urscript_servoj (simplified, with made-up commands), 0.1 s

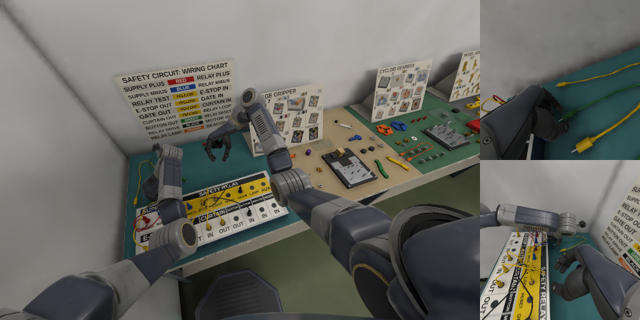R joints -4 55 -5 49 51 -105 -44, 529 -15 202, -45 13 -88, 29 96 0, 24, tips 15 27 125, 24 66 125, 6 66 125, -10 40 66, -21 39 60. L joints -23 41 36 49 -59 -95 114, 530 269 24, 8 4 -100, 44 -90 0, 12, tips 15 -28 125, 15 -66 125, 6 -43 74, -10 -40 66, -22 -39 59. Torso joints 704. Base. Head -11 52. Camera 110 -14 708, 61 -12 -78, -19 -98 0
right: servoj([-0.0697, 0.9641, -0.0847, 0.8572, 0.8875, -1.8361, -0.7613])
right: rq_move(191)
right: set_thumb([0.015, 0.027, 0.125])
right: set_index([0.024, 0.066, 0.125])
right: set_middle([0.006, 0.066, 0.125])
right: set_ring([-0.010, 0.040, 0.066])
right: set_little([-0.021, 0.039, 0.060])
left: servoj([-0.4046, 0.7230, 0.6332, 0.8593, -1.0326, -1.6654, 1.9903])
left: rq_move(223)
left: set_thumb([0.015, -0.028, 0.125])
left: set_index([0.015, -0.066, 0.125])
left: set_middle([0.006, -0.043, 0.074])
left: set_ring([-0.010, -0.040, 0.066])
left: set_little([-0.022, -0.039, 0.059])
set_torso([0.704])
set_base([0.000, 0.000, 0.0000])
set_head([-0.1920, 0.8989])

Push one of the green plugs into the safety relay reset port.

right: servoj([-0.0697, 0.9643, -0.0847, 0.8564, 0.8873, -1.8357, -0.7616])
right: rq_move(190)
right: set_thumb([0.015, 0.028, 0.124])
right: set_index([0.024, 0.067, 0.125])
right: set_middle([0.007, 0.067, 0.125])
left: servoj([-0.4029, 0.7113, 0.6329, 0.8479, -1.0255, -1.6402, 2.0015])
left: rq_move(222)
left: set_middle([0.006, -0.044, 0.074])
left: set_little([-0.021, -0.039, 0.059])
set_base([0.000, 0.000, 0.0001])
set_head([-0.1904, 0.8981])
